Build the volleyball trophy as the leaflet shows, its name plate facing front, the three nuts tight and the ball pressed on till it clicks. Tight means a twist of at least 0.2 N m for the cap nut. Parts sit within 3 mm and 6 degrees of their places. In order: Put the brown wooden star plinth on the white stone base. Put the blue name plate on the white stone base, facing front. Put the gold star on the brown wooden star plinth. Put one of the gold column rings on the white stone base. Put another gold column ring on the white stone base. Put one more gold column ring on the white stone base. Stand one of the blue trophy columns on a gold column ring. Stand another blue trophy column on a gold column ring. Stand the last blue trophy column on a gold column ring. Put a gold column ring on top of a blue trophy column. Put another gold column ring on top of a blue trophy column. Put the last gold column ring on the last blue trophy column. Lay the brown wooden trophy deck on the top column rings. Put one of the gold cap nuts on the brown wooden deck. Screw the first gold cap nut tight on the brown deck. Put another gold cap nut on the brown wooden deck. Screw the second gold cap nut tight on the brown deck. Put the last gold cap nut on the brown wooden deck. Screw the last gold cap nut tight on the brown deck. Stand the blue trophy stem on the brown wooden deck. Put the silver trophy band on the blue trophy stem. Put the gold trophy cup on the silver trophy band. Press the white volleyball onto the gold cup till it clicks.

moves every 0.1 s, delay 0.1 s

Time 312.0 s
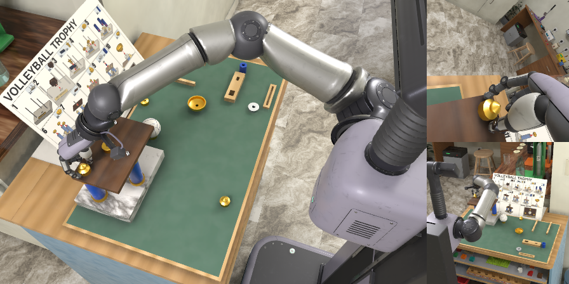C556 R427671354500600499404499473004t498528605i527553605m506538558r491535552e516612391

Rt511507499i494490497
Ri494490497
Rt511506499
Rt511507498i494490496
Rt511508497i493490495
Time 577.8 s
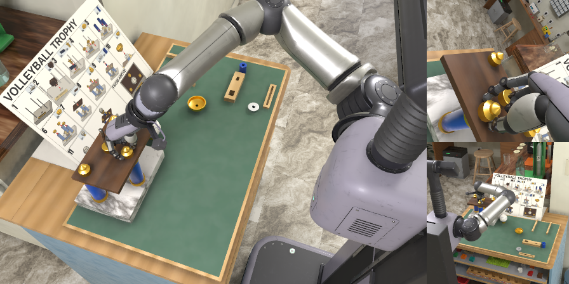C556 R449671365500600500400500496002t499528604i526551605m506536559r492535553e529616415

Rt511507499i495490496
Ri494490496
Rt512508498
Rt511508497i493490495
Rt512509497i494489496
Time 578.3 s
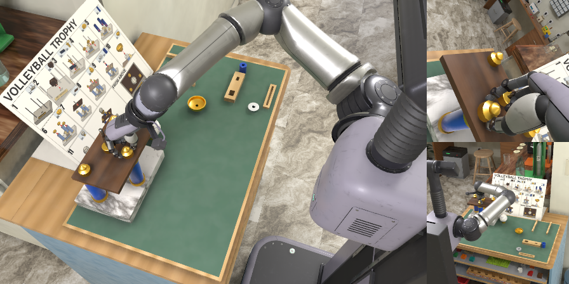C556 R449670365500600500400500496006t503526605i521553606m506536559r492535553e529616415

Ri495489496
Rt510512496i497488496
Ri498488496
Rt503497500i498503500
Rt501494500i499505500
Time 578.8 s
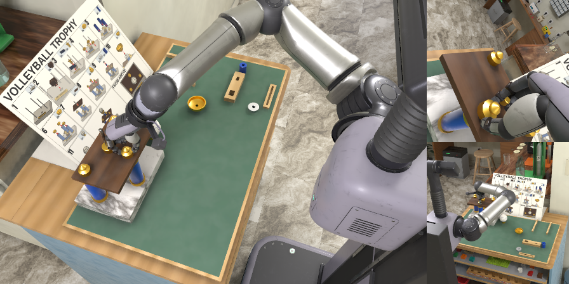C556 R449671365500600500400500496010t511523604i513555605m506536559r492535553e529616415

Rt499495500i501505500
Rt494498500i506502500
Rt488503500i511497500
Rt486506500i513493500
Rt491508500i510492500
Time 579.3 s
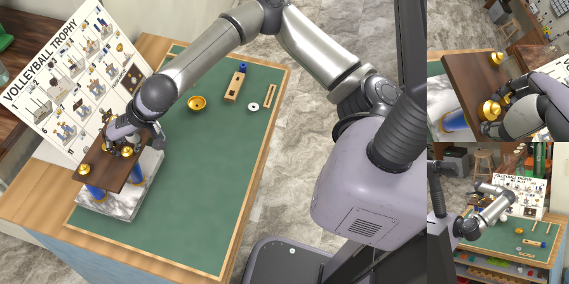C556 R450671365500600500400500496015t503520605i521558606m506536559r492535553e529616415

Rt499509500i502491499
Rt507512499i495489497
Rt510513499i492487496
Rt511507500i494490497
Rt511506500i494490497
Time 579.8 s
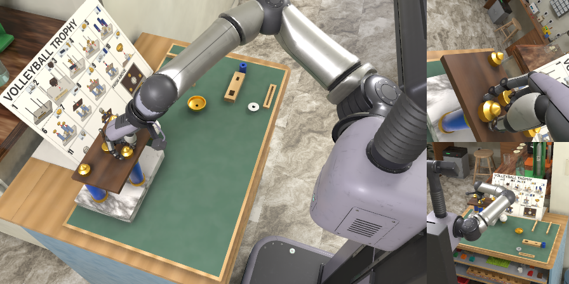C556 R449671365500600500400500496002t499529604i525551605m506536559r492535553e529616415

Rt511507499i494490496
Rt511508498i493490496
Rt511509497i493490495
Rt511510496i494490495
Rt510511496i495489496
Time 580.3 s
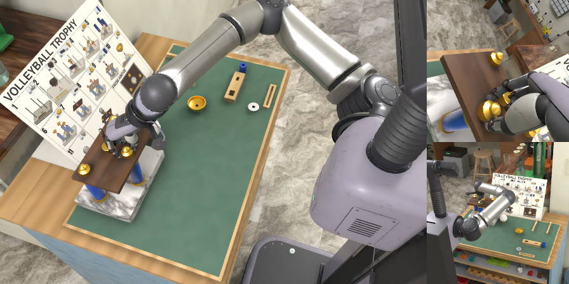C556 R449671365500600500400500496008t505525605i521554606m506536559r492535553e529616415

Rt509512496i496488496
hold
Rt501499500i497501500
Rt500496500i499504500
Rt499495500i500505500
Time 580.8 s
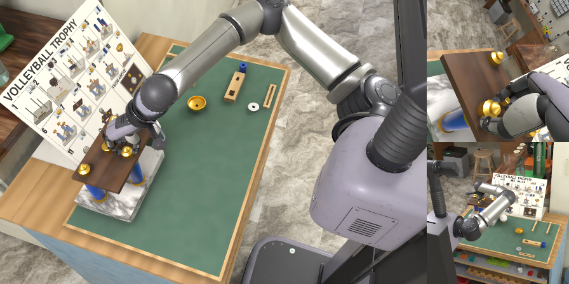C556 R449671365500600500400500496012t512522605i513556605m506536559r492535553e529616415

Rt495497500i504503500
Rt490501500i510499500
Rt486505500i513495500
Rt488507500i512493500
Rt495509499i504492499
